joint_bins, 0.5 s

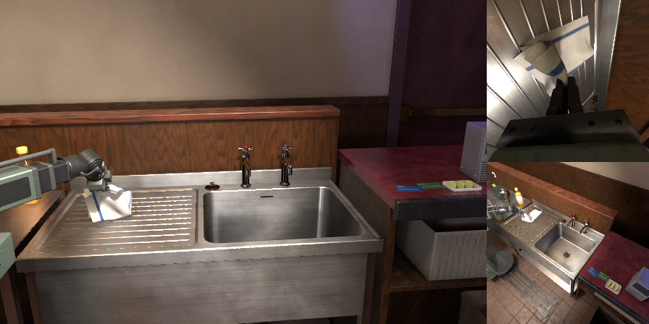R joints 37 35 37 30 -57 43, 553 -281 417, 68 1 -73, 73 1 68, 5. Torso joints 699. Base. Camera -963 -677 966, 95 -8 -30, -9 -100 -1

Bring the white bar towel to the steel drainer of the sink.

128 128 128 128 128 128 11 88 128 128 128
